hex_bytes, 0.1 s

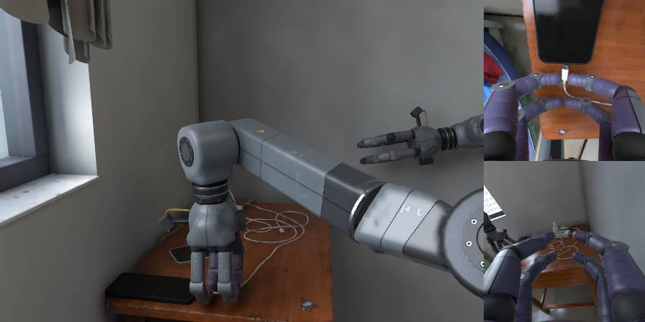R 323 206 1056, -98 18 9, 13 27 95, 29, tips 22 -25 176, 22 24 176, -22 24 176, -22 -24 176. L -35 383 660, 8 100 3, 16 -4 99, 9, tips 22 13 156, 22 -14 157, -22 -10 155, -22 10 155. Camera 1132, 0 21 98, 100 0 0

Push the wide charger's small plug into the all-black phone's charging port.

800800800800800800CD58008008008008008008008008008008008007F57E67EA7AB7FA7FEEBD80080080080080C7FB800800800800800800
